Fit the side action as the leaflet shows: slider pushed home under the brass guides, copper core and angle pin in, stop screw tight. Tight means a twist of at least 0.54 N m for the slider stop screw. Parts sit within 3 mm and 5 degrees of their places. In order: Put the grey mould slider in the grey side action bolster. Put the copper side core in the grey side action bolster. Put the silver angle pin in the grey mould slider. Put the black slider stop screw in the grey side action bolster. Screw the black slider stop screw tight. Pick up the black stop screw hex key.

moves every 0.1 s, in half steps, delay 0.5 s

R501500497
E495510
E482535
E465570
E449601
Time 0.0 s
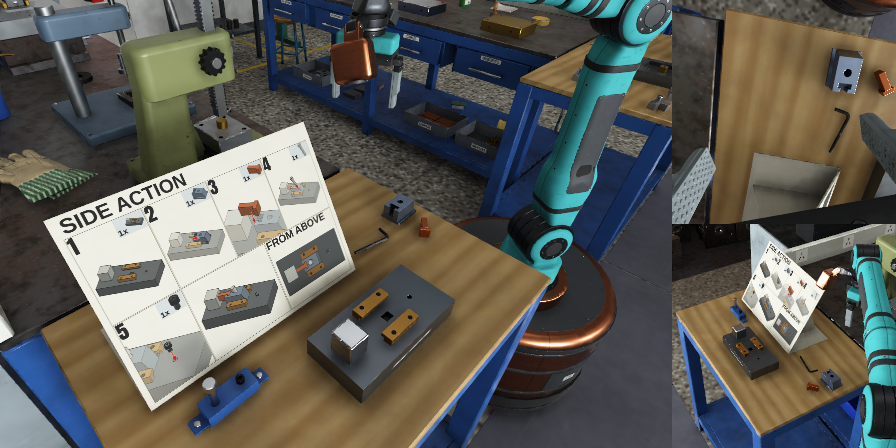C539 R516587457500600500593500464110

E440618
E441616
E453594
E471559
hold
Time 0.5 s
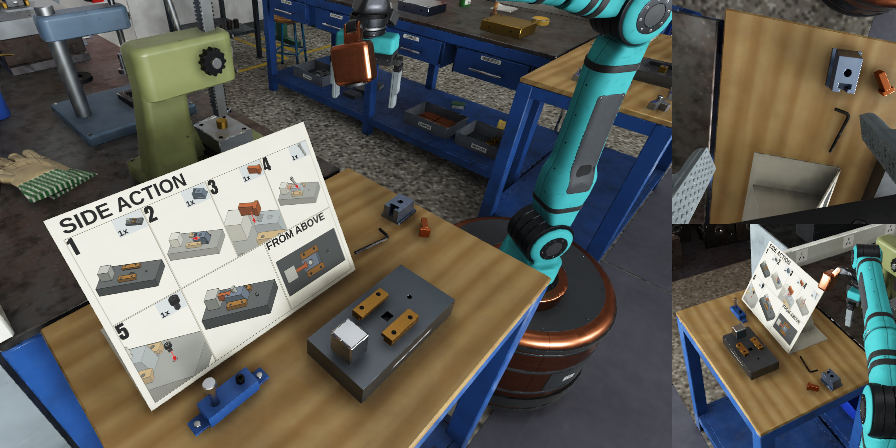C539 R515587457500600500593500464110

hold
hold
hold
hold
hold
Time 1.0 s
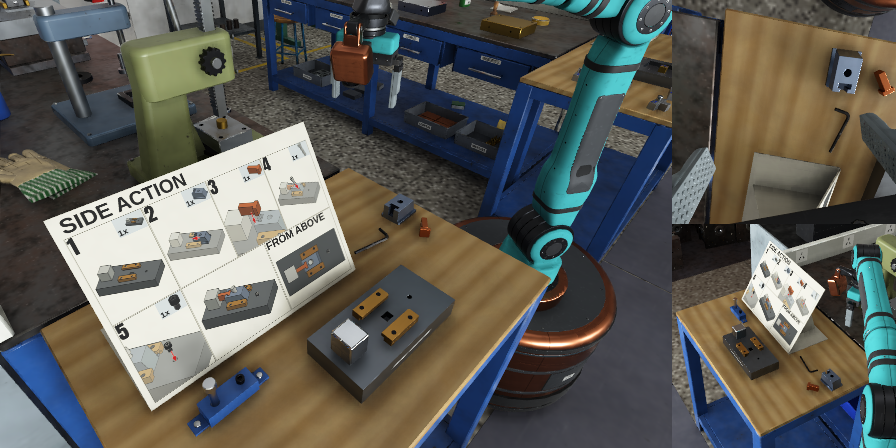C539 R516587457500600500593500464110

B501499500
B507493500
B516484500
B522478500
B518481500
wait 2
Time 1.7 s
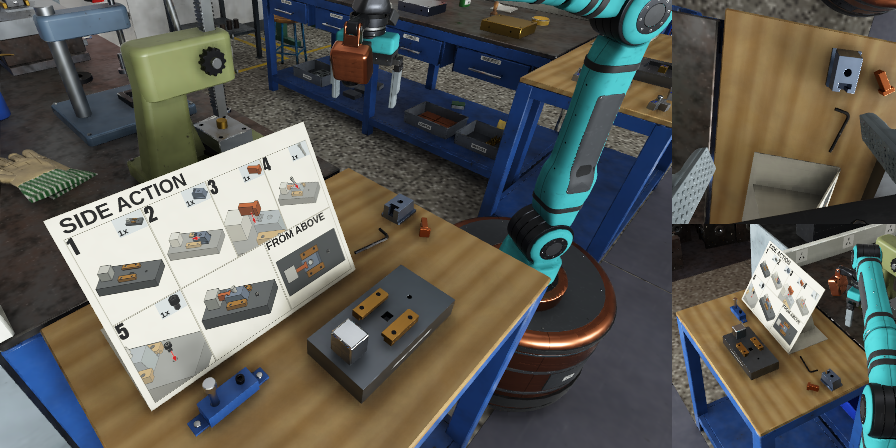C539 R515587456500600500593500464110

hold
hold
hold
hold
hold
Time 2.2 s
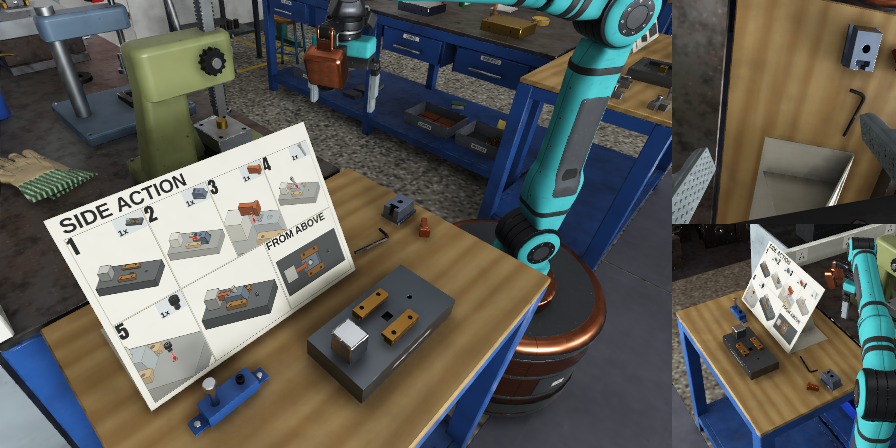C539 R506587453500600500593500464110

R509510495500502500460
R521524492500506500460
R541550488500512500464
R561572484500518500500
R577592481500522500500
R585602479500524500500
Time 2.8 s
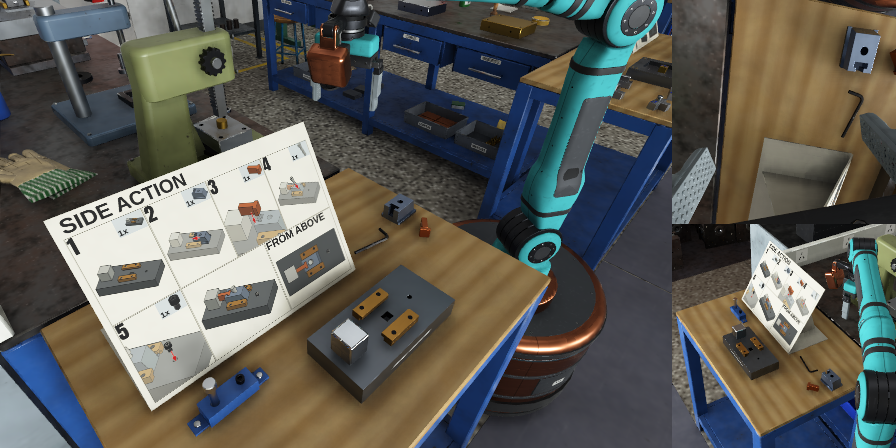C539 R506587452500600500593500464110

R590608478500524500500
R591610479500524500500
R590610480500524500500
R585608482500524500500
R574602484500522500500
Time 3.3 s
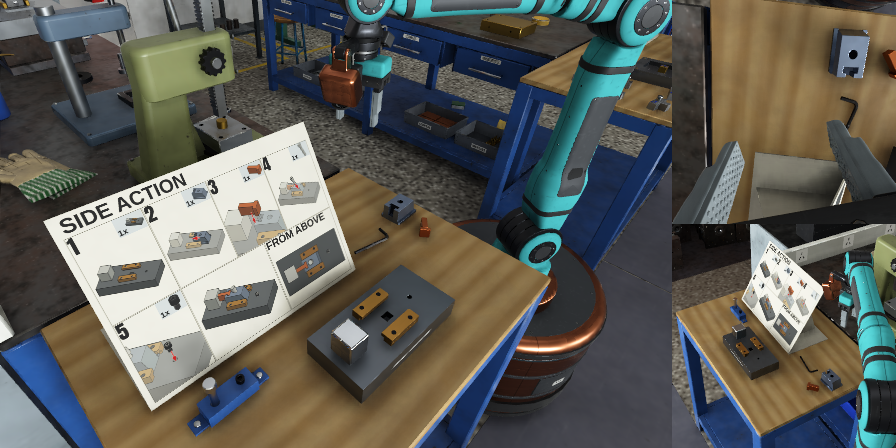C539 R514597451500600500590500456064

R559592486500516500500
R538572490500512500500
R523550494
R512528495
hold
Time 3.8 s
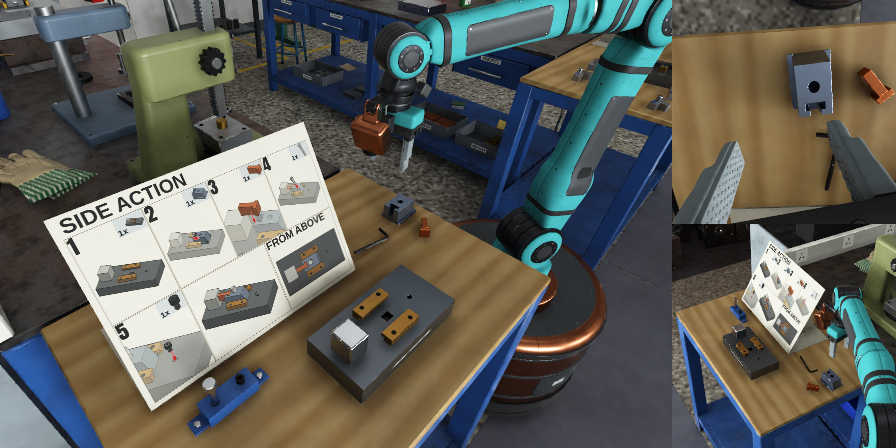C539 R532620447500600500580500441064

hold
hold
hold
hold
hold
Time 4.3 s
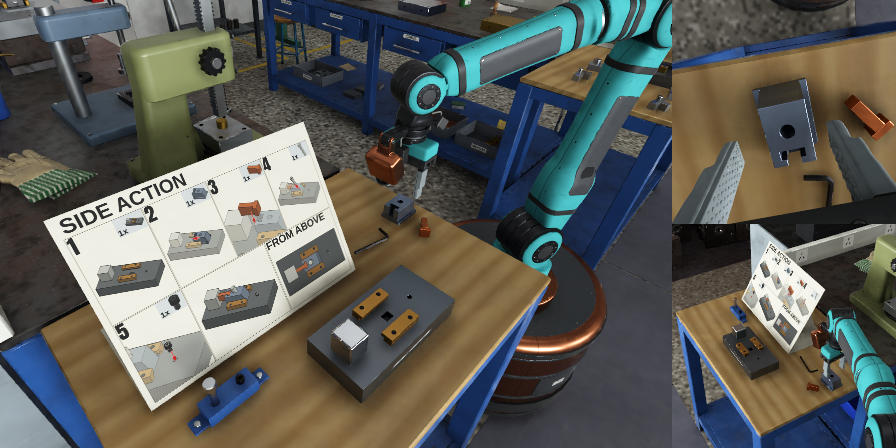C539 R540634445500600500575500434064

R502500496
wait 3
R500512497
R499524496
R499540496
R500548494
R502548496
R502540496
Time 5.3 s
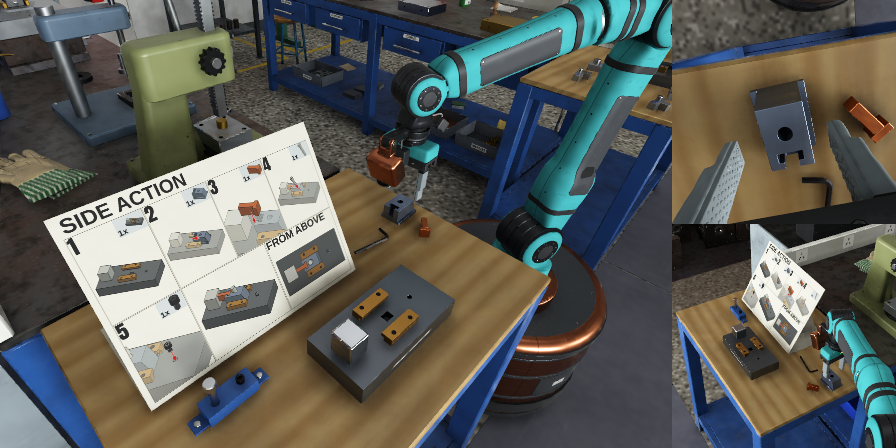C539 R540635445500600500575500434064

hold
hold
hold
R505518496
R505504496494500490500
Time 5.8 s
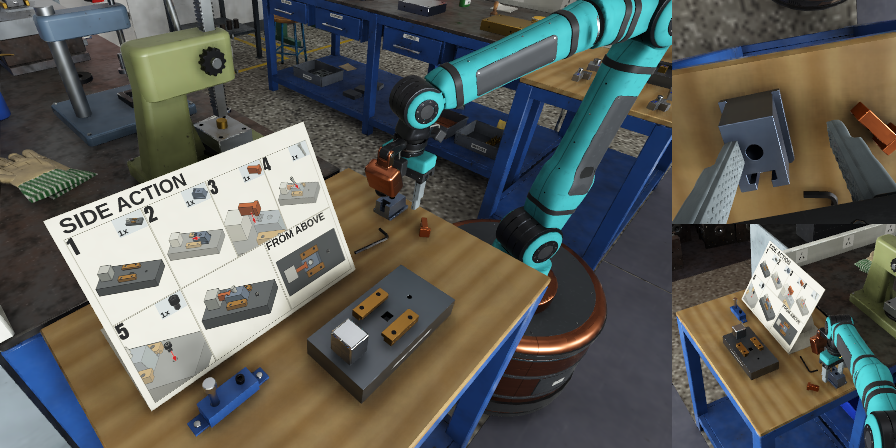C539 R540641445500600500575500434064

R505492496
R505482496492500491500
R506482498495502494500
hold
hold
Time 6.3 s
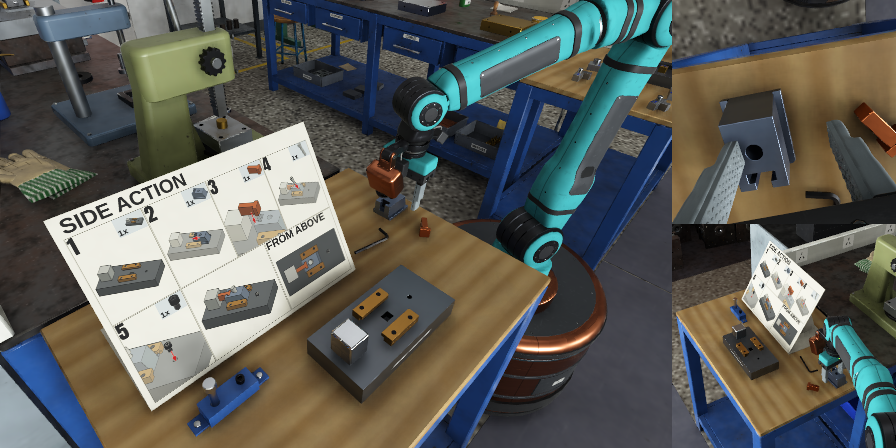C539 R540641445497600502575504434064

R500498497
hold
hold
R494496502500498500500
R485490510501498501500
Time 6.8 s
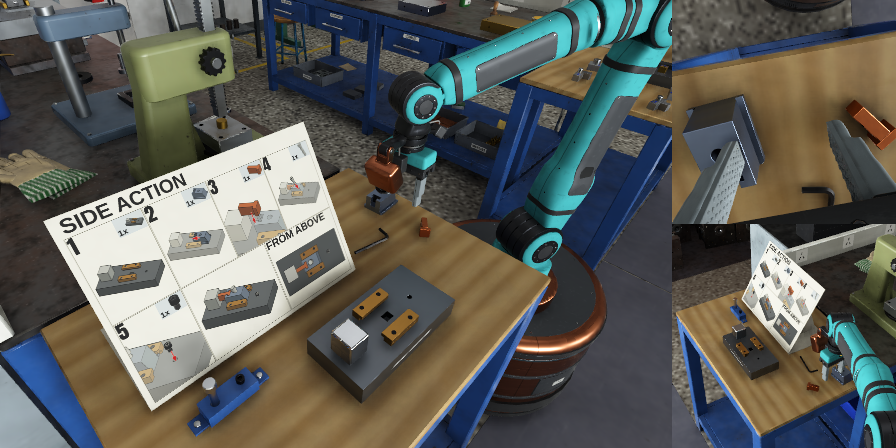C539 R541639445502600499575498434064

R469484525501496501500
R456482538503496503500
R452496542503494503500
R457516536503496503500
R472536523
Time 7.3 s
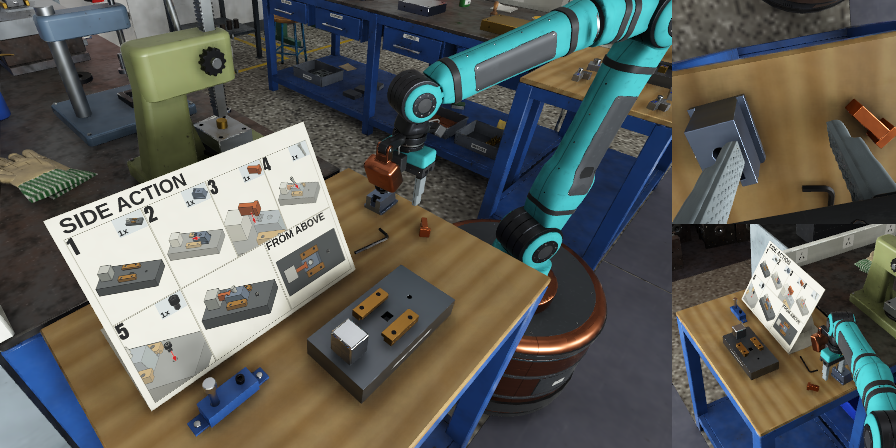C539 R540638445502600498575497434064

R486548511
R495546504
R499536498
R500522497
hold
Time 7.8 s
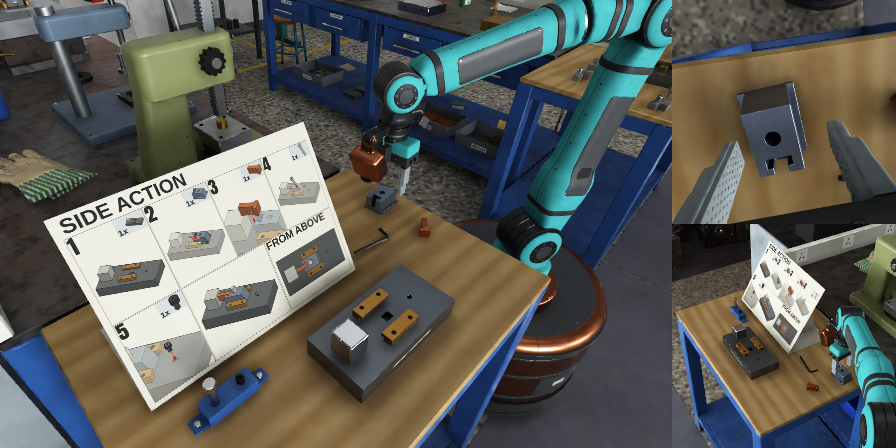C539 R531638453501600500577499436064

hold
hold
hold
R502500496501500502464
hold
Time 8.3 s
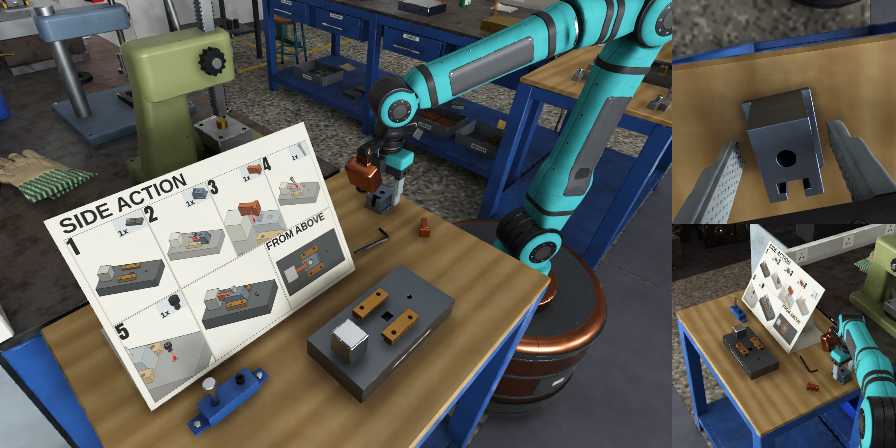C539 R530645453500600500577500436064

hold
R502500499
hold
hold
hold
hold
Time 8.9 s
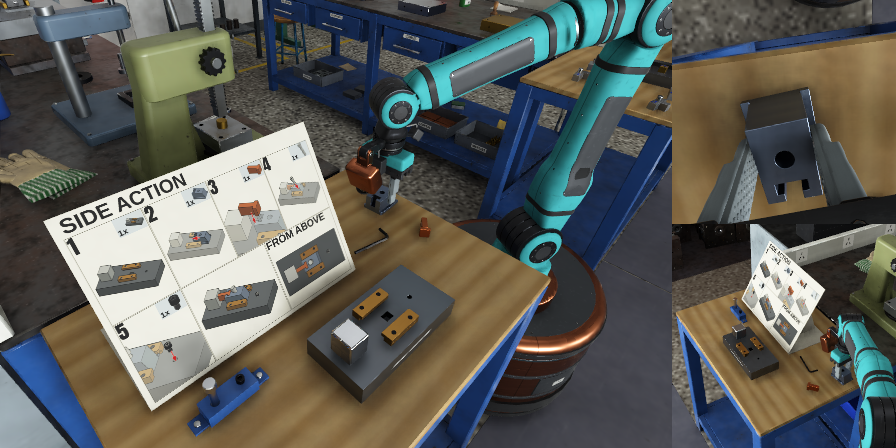C539 R530645453500600500577500436040

R502486496
R503470487
R504446461
R507432430500502500500
R510432396
R513444375500504500500
R515460362500504500500
R516470355500504500500
R518476352499504498500
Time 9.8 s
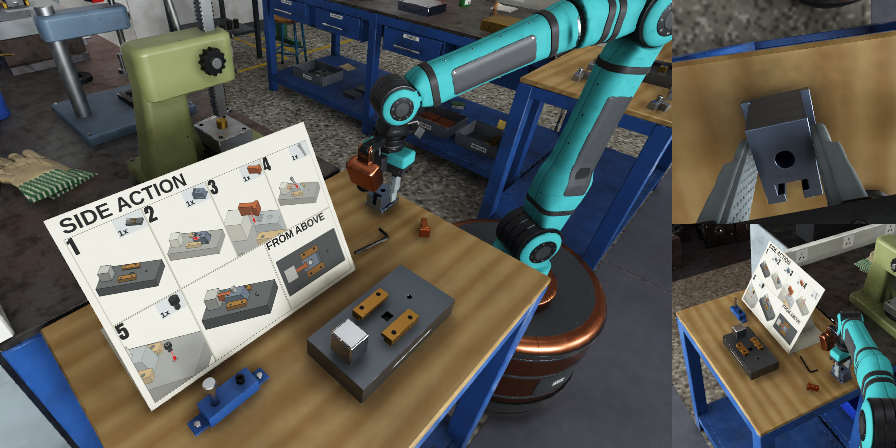C539 R531640450500600500577500436040

R516478351497504500500
R517480352497506500500
R516480355
R516482354500504500500
R515486353500504500500
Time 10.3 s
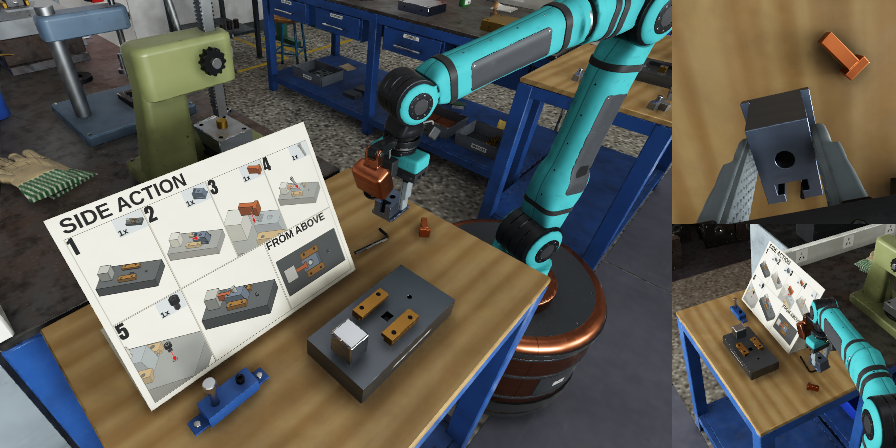C539 R533631428500600501575501434040

R515496363500504500500
R513504382
R509514417
R506518448499502499500
R503514475
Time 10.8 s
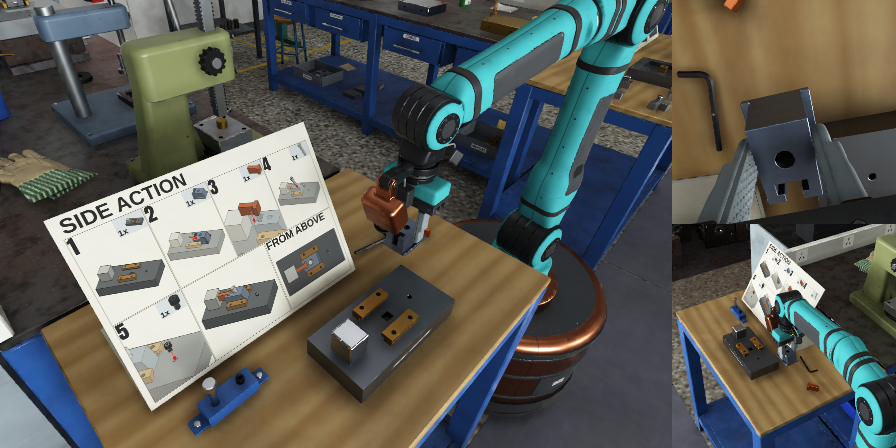C539 R536628398500600500573500432040

hold
hold
hold
R500508497500502503500
R499516496
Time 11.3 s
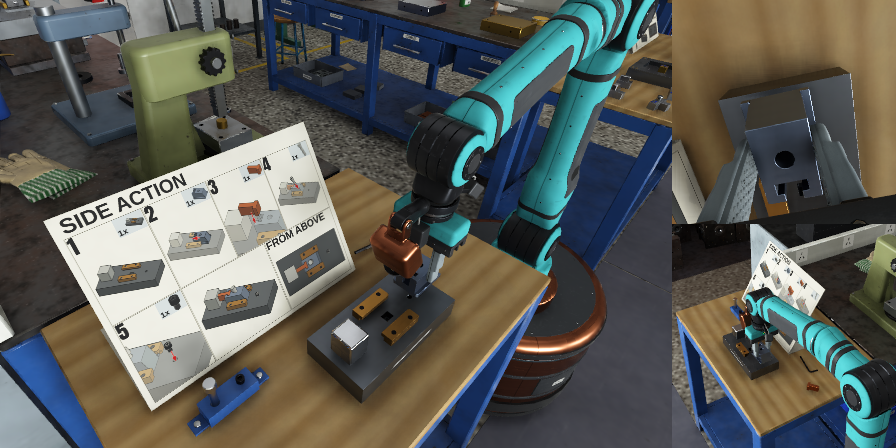C539 R538629377500600501572500431040

R499522496
R500522497
R500516497
R500510497
R499504496
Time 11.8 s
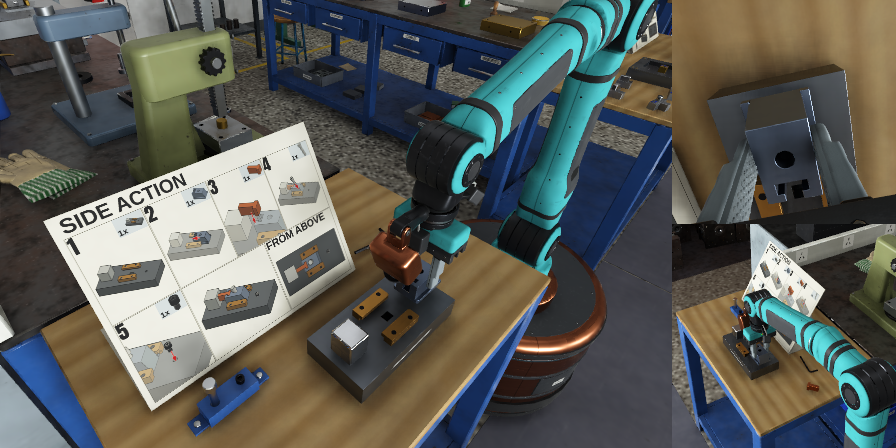C539 R539631376500600500571500430040

R497500494
R492500489
R486500483
R479498476
R472498469
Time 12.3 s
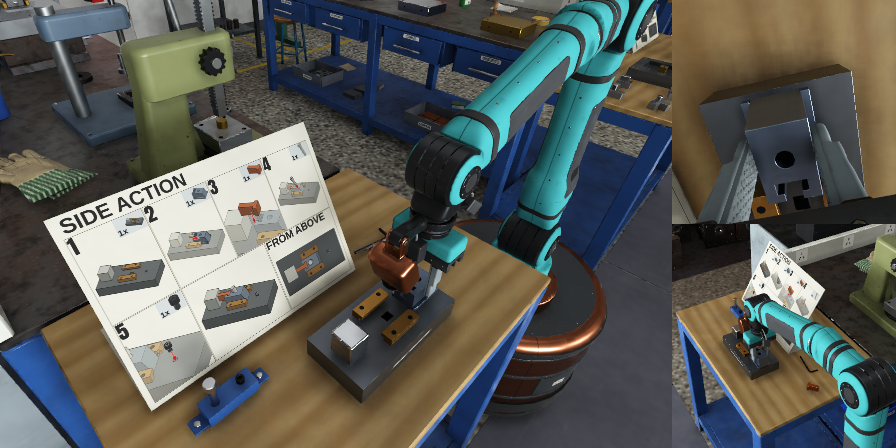C539 R538635375500600500571500430040

R464498460
R458498452
R455498449
R455498452
R462498459
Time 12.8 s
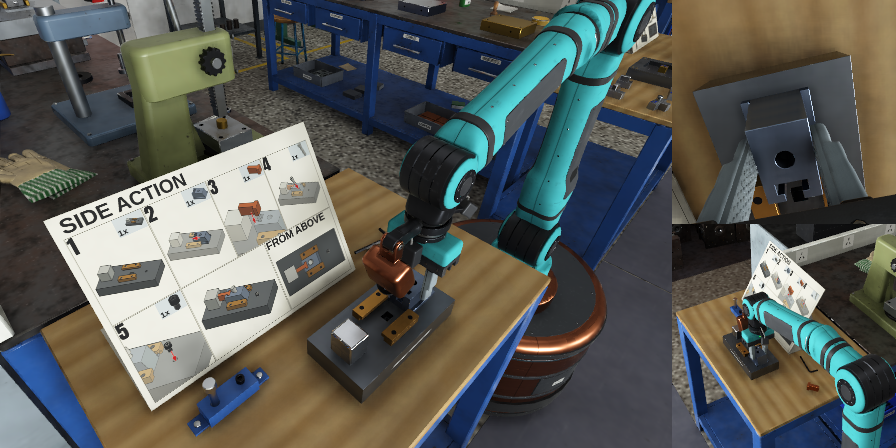C539 R536635373500600500571500430040

R473498467
R483498477
R490496484
hold
hold
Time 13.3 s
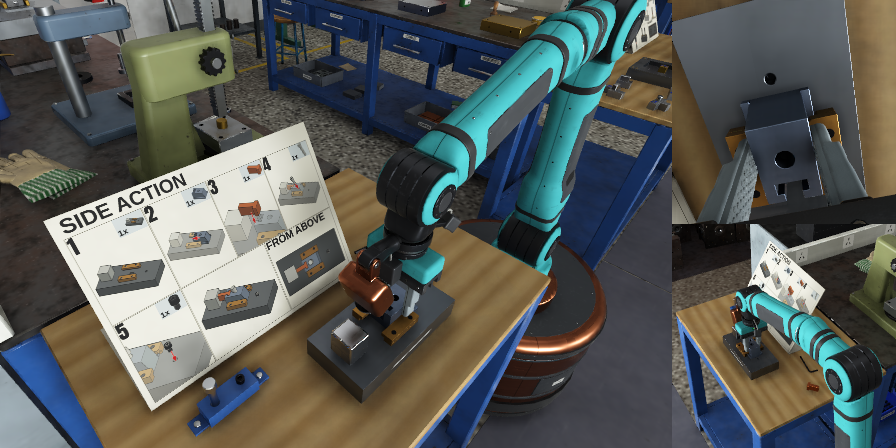C539 R526635363500600500571500430040

hold
hold
hold
R504498499
hold
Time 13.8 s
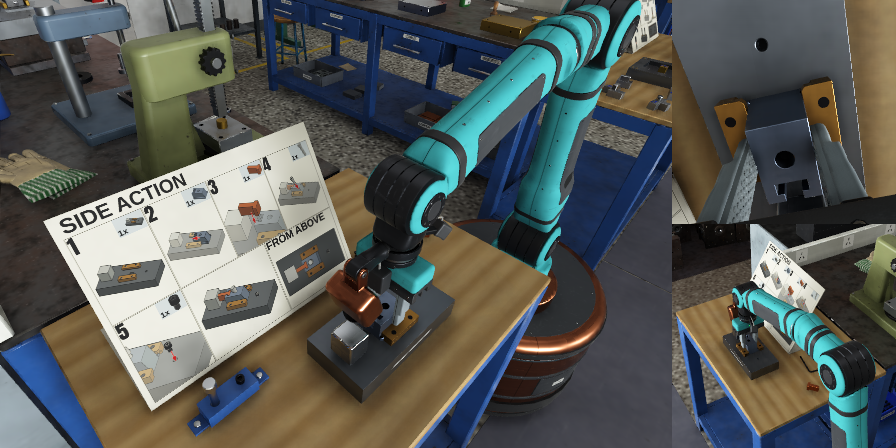C539 R523635360499600500571501430040

hold
hold
R501496499
hold
hold
hold
R501500499500500500518
hold
R501502499
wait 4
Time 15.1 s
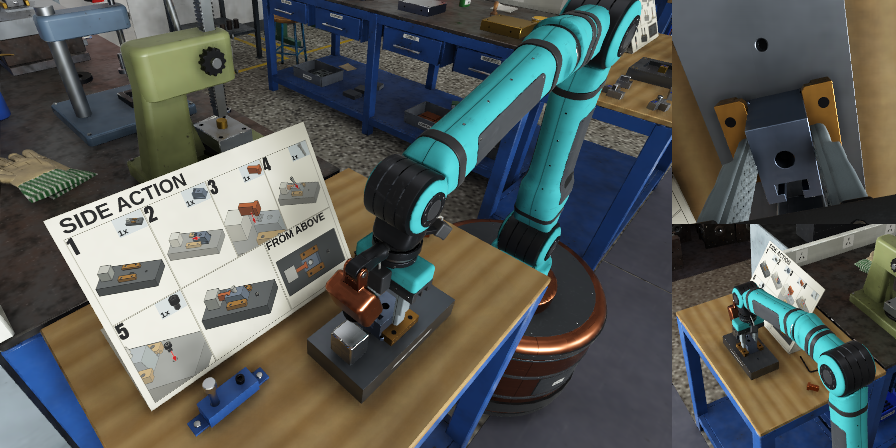C539 R523635360499600500571501430048

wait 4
R503490497
R503476500
R506460506499508501500
R508456517499518501500
R517462537500538500500
R524476556500556500476
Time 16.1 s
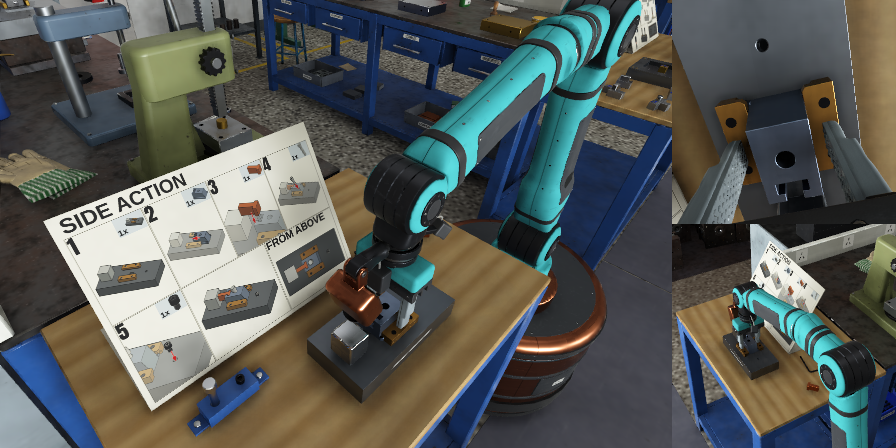C539 R523635361500600500571500430058

R530490573500572500500
R535502581500582500500
R537508585500588500500
R540512588500588500500
R539512587500588500500
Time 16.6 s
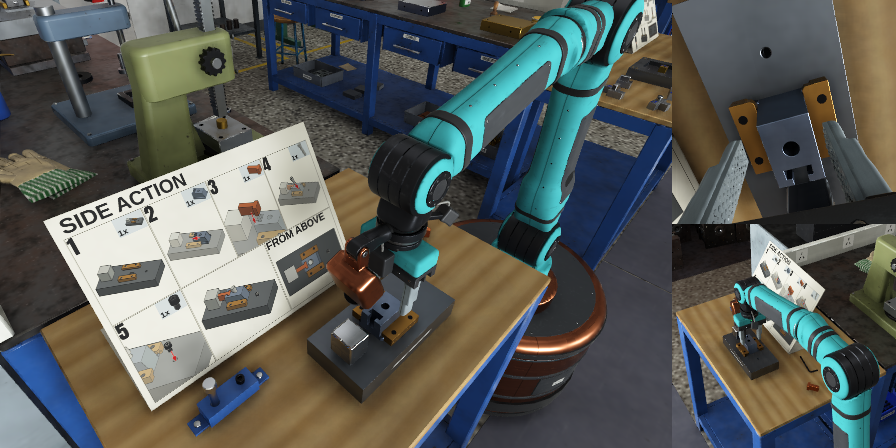C539 R524628363499600500564500424058

R539512588502588498500
R537512586502588498500
R537512588502588500500
R539512587500588500500
R539512588500588500500
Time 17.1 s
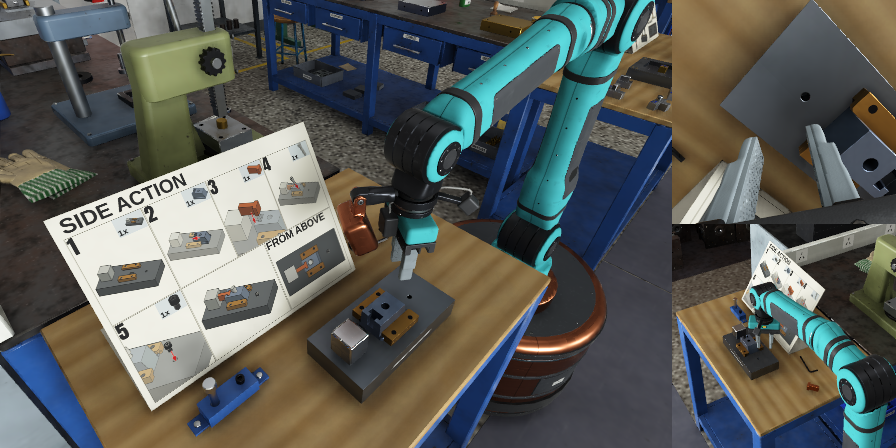C539 R532628382499600499507499400034

R538512586500588500500
R536514587502588499500
R537514586501588499500
R537514587503588500500
R536514582503584499500
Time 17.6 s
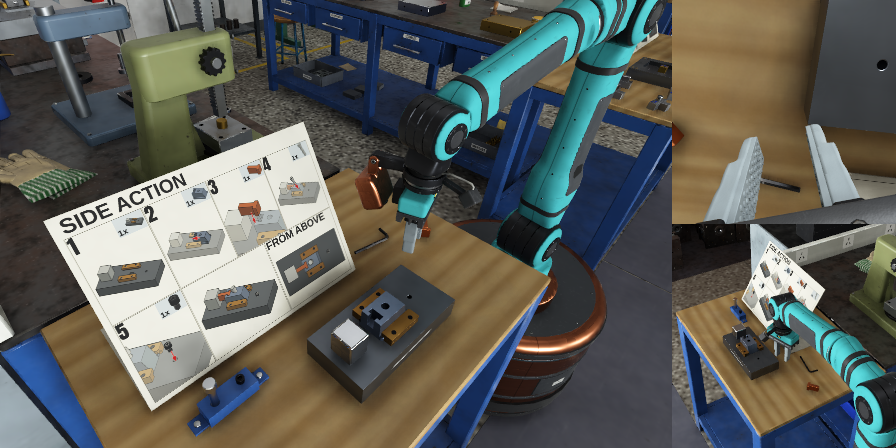C539 R539630398500600500452499412034

R535518578503578499500
R529524566503568499500
R524528554502554500500
R515530534502536500500
R510528518500520500500
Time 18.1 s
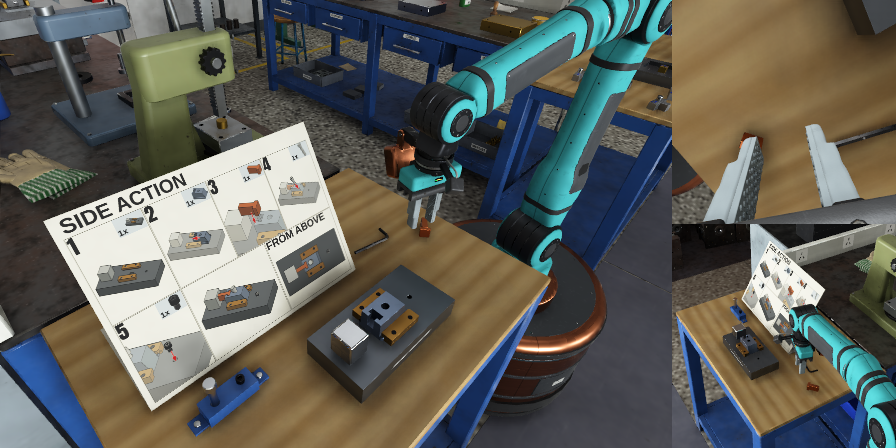C539 R547633419500600499407499464034

R504520506
hold
hold
hold
hold
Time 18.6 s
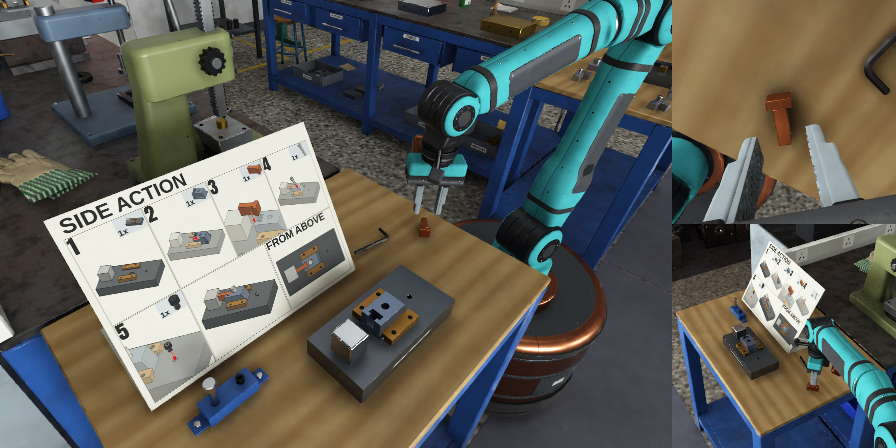C539 R552638431500600500400500505034

R500510498
R500520496502502500500
R500536496
R500544496
R500542498500502500500
R500532498
R500518498
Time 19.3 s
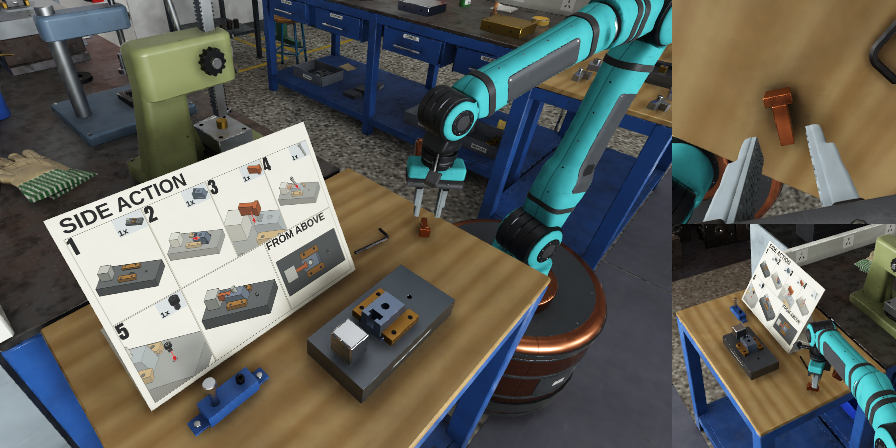C539 R552641432500600500400500507034

hold
R502504498
hold
hold
R502500498500500502466
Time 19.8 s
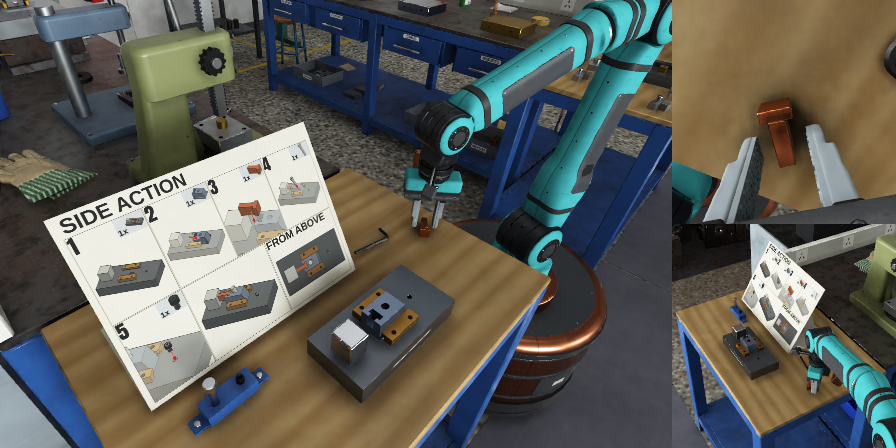C539 R552648431500600500400500509034

hold
hold
hold
hold
hold
hold
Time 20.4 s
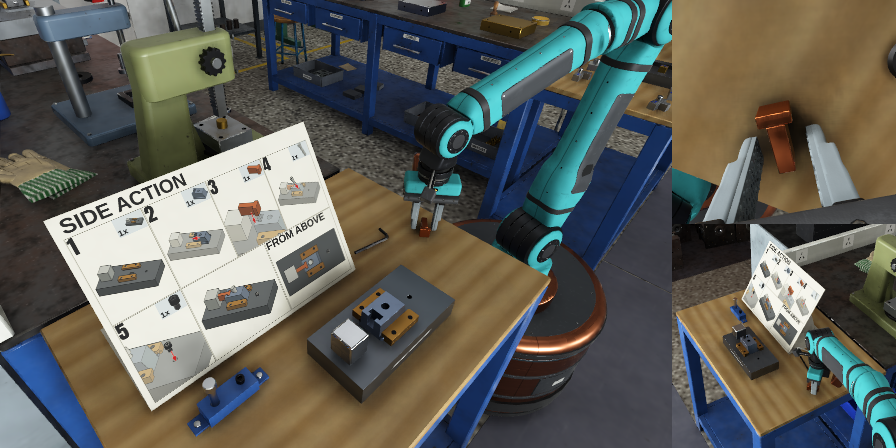C539 R552649431500600500400500509024

hold
R500486496
R497470492500496500500
R490450475500480500500
R482438455500462500500
R468440428500440500500
R460452408500424498500
R453466395500412498500
R451474390500408500500
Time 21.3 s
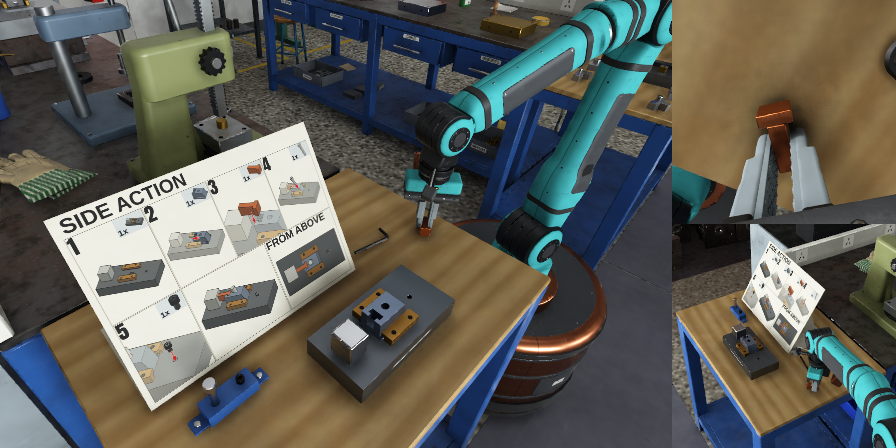C539 R552646431500600500400500508011

R451476390500406500500
R450476390500408500500
R451478391498408499500
R451478391497408500500
R451478392497406500500
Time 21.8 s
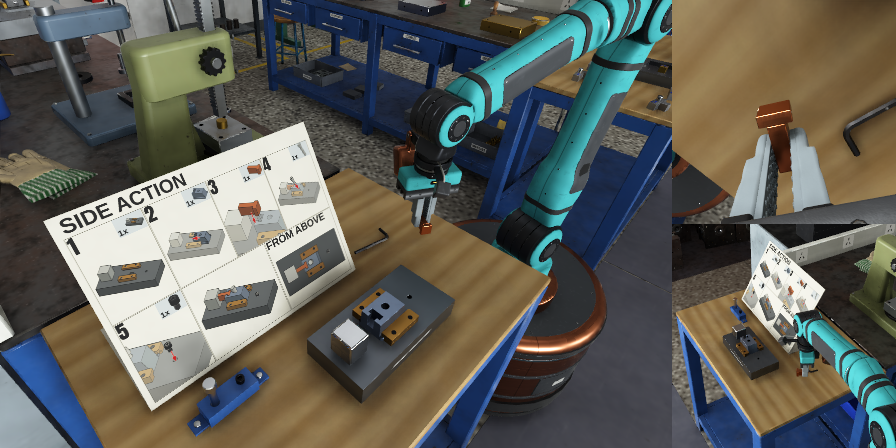C539 R546636418500600501405500468011

R450478392498406501500
R450480391500408500500
R452480389500408500500
R452480390500408500500
R453480391498408500500
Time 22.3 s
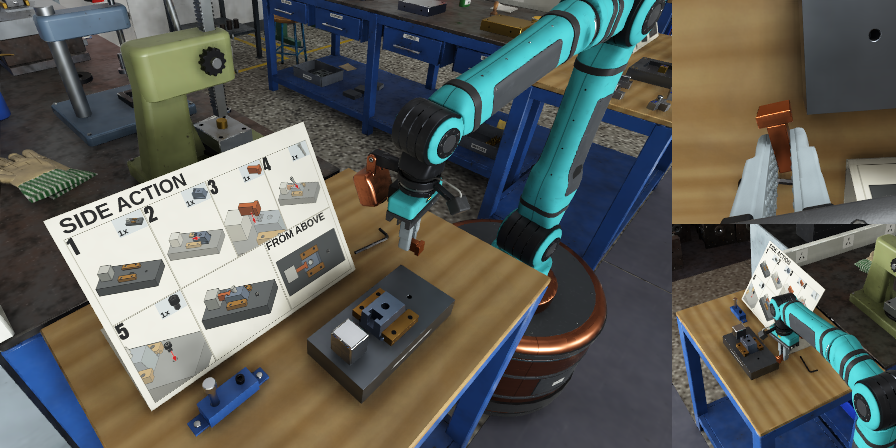C539 R535631396500600501446501416011

R454484397498410500500
R456490401498416500500
R463498413500426500500
R470508429500440500500
R479516452500460500500
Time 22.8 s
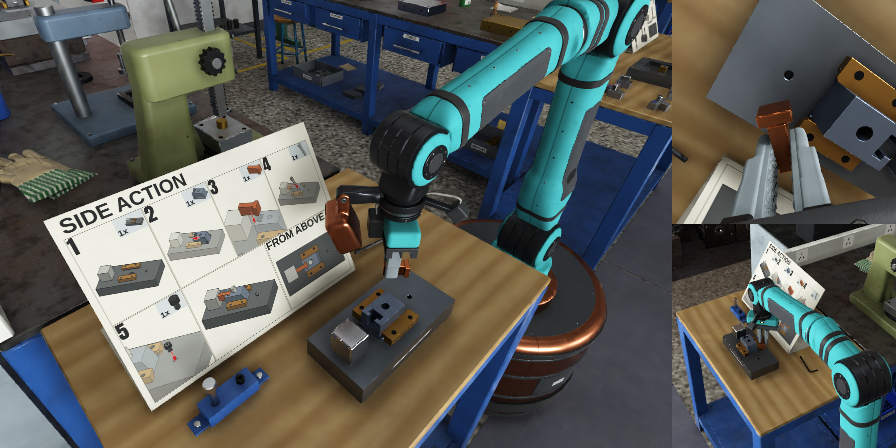C539 R524626371500600501517501401011

R490520471498476499500
R497518486
R500510494500496500500
hold
hold
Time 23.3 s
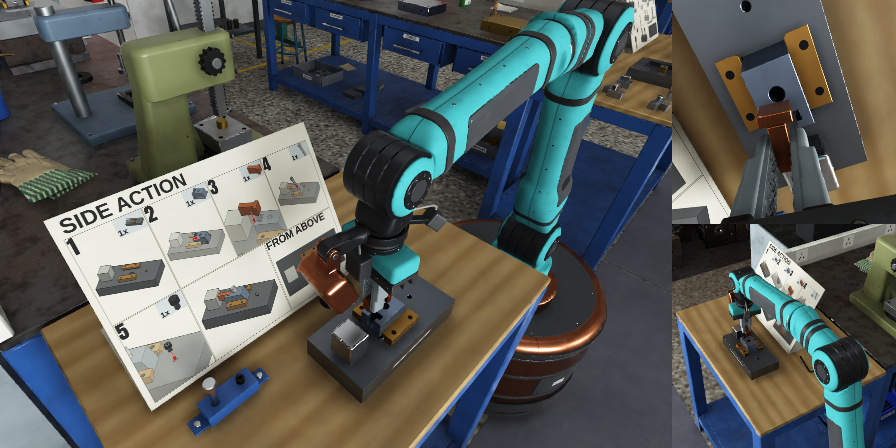C539 R516625354500600501563501422011

hold
R501502499
R500506500
R500510500
R500512500
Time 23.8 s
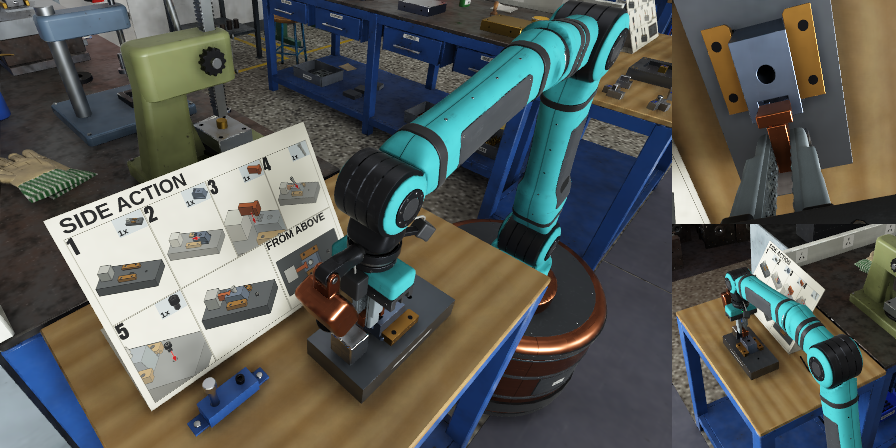C539 R514628351500600500571500429011

R501514499
R501514499
R503514497
R501514499
R501514499
R501514499
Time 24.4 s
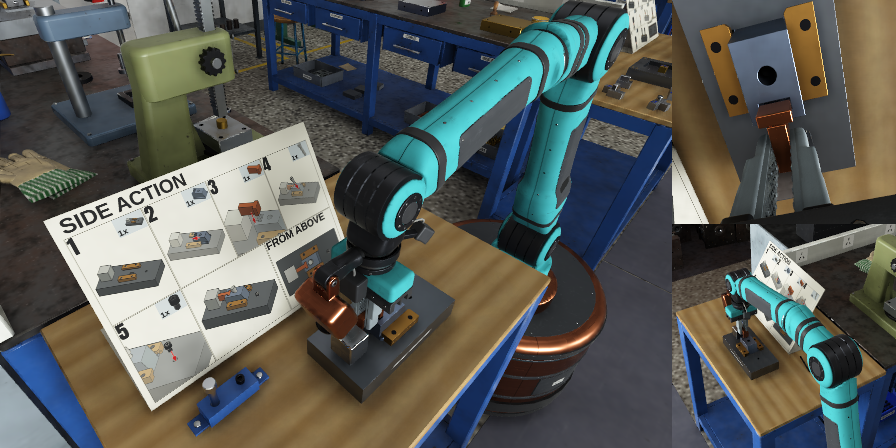C539 R514630351500600500571500429011

R501514499
R501514499
R501514499
R501514499
R501510499
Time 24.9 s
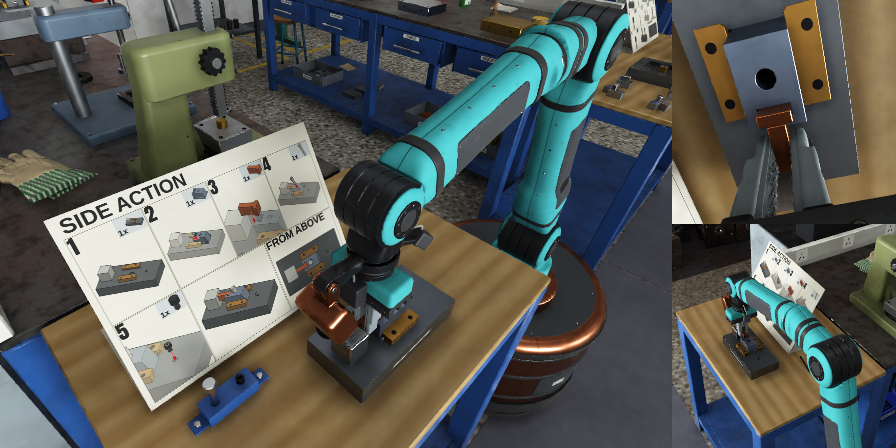C539 R514632351500600500571500429011

R501506499
hold
hold
R501504499500500500517
hold
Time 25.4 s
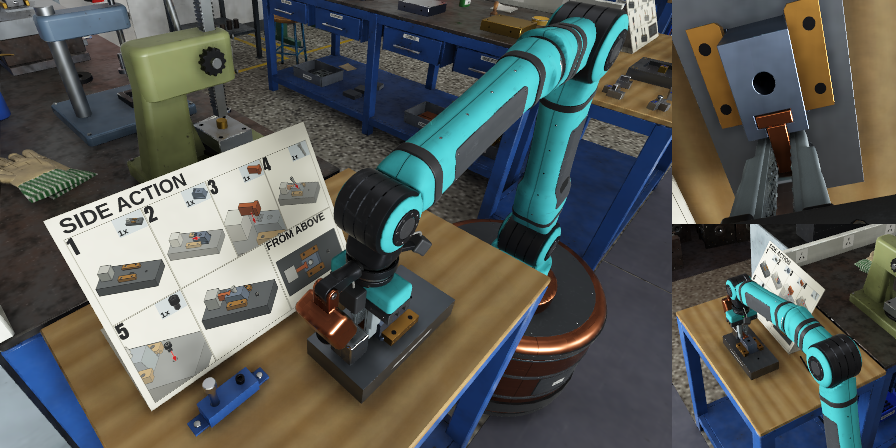C539 R514635351500600500571500429011

hold
hold
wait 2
R501488499
R501474499
R500452497
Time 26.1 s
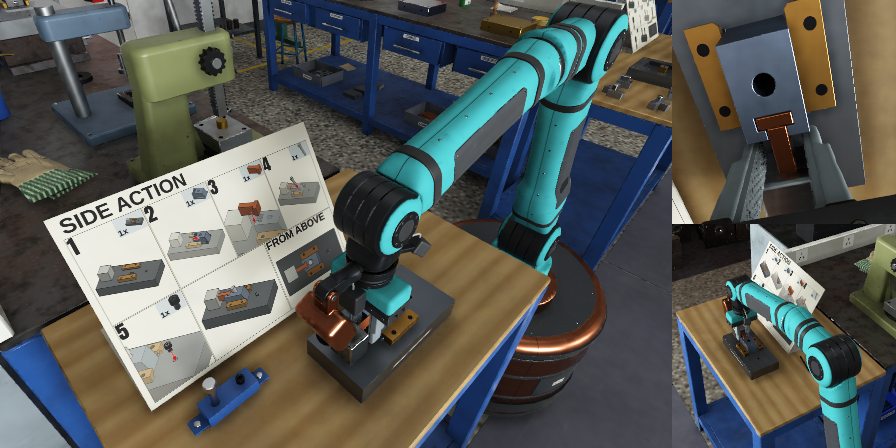C539 R514636351500600500571500429028

R497436494
R475436483
R448444470501500501510
R417464456
R397478445
R387490440500498500500
R384498440
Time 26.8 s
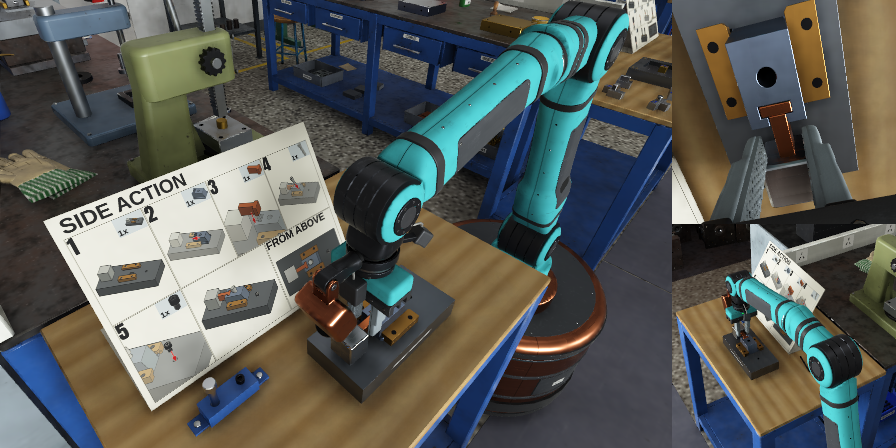C539 R514629351500600500571500429028

R383502442
R383504441
R383508441
R385514442
R396520448
